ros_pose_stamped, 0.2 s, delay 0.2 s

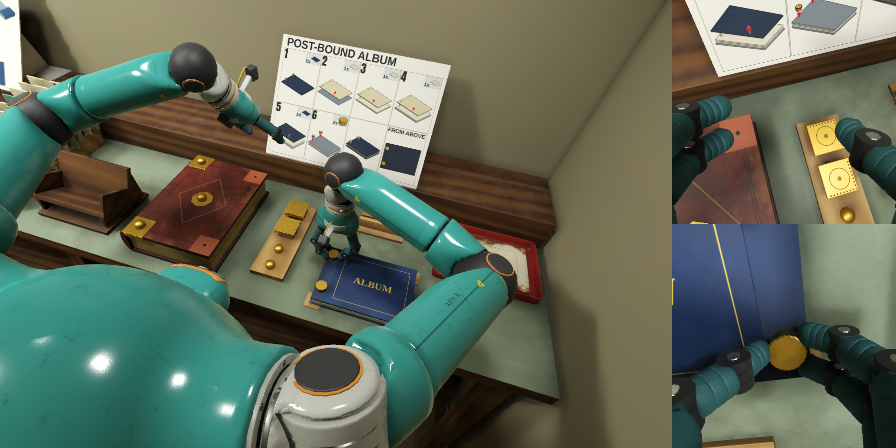R 446 -141 43, 0 0 -100, 8 100 0, 16, tips 0 -17 145, 12 16 146, -12 16 146. L 561 70 243, 59 -18 -79, -30 -95 0, 66, tips 0 42 145, 12 -41 147, -12 -41 146. Base. Camera -59 -245 676, 68 14 -72, 28 -96 7
right_pose: {position: {x: 0.4459, y: -0.1413, z: 0.0431}, orientation: {x: 0.040, y: 0.999, z: -0.001, w: 0.001}}
right_gripper: {position: 0.0155}
right_thumb: {thumb_x: 0.0000, thumb_y: -0.0167, thumb_z: 0.1452}
right_index: {index_x: 0.0115, index_y: 0.0163, index_z: 0.1461}
right_middle: {middle_x: -0.0115, middle_y: 0.0156, middle_z: 0.1462}
left_pose: {position: {x: 0.5609, y: 0.0703, z: 0.2430}, orientation: {x: 0.934, y: -0.144, z: 0.323, w: 0.048}}
left_gripper: {position: 0.0655}
left_thumb: {thumb_x: 0.0000, thumb_y: 0.0419, thumb_z: 0.1452}
left_index: {index_x: 0.0115, index_y: -0.0407, index_z: 0.1467}
left_middle: {middle_x: -0.0115, middle_y: -0.0407, middle_z: 0.1464}
base: {forward: 0.0000, left: 0.0000, turn_left: 0.000}

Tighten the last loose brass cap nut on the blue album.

right_pose: {position: {x: 0.4458, y: -0.1404, z: 0.0438}, orientation: {x: -0.205, y: 0.979, z: -0.001, w: -0.005}}
right_gripper: {position: 0.0204}
right_thumb: {thumb_x: 0.0000, thumb_y: -0.0199, thumb_z: 0.1455}
right_index: {index_x: 0.0115, index_y: 0.0194, index_z: 0.1462}
right_middle: {middle_x: -0.0115, middle_y: 0.0191, middle_z: 0.1463}
left_pose: {position: {x: 0.5605, y: 0.0706, z: 0.2430}, orientation: {x: 0.934, y: -0.144, z: 0.323, w: 0.049}}
left_gripper: {position: 0.0661}
left_thumb: {thumb_x: 0.0000, thumb_y: 0.0422, thumb_z: 0.1452}
left_index: {index_x: 0.0115, index_y: -0.0411, index_z: 0.1467}
left_middle: {middle_x: -0.0115, middle_y: -0.0411, middle_z: 0.1464}
base: {forward: -0.0001, left: 0.0000, turn_left: 0.000}
